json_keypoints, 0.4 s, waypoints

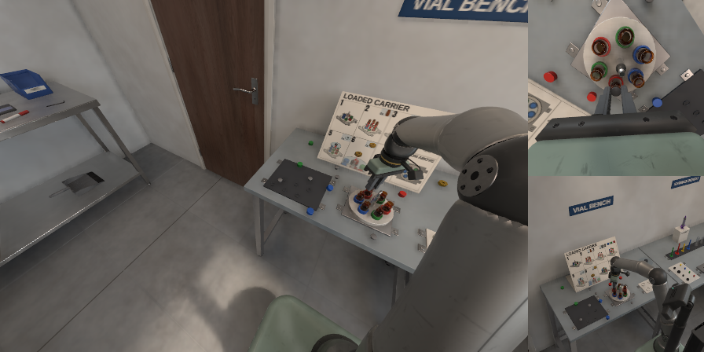R 549 62 79, 0 0 -100, -70 71 0, 17. Base. Camera 2 190 557, 60 35 -72, 50 -86 0
{"arm": {"points": [548.4, 61.9, 198.9, 561.9, 48.8, 79.0, 535.8, 75.5, 78.9]}, "base": [0.0, 0.0, 0.000]}

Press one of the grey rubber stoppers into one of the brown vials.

{"arm": {"points": [548.4, 61.7, 199.3, 567.0, 43.2, 79.3, 530.7, 81.0, 79.3]}, "base": [0.0, 0.4, 0.000]}
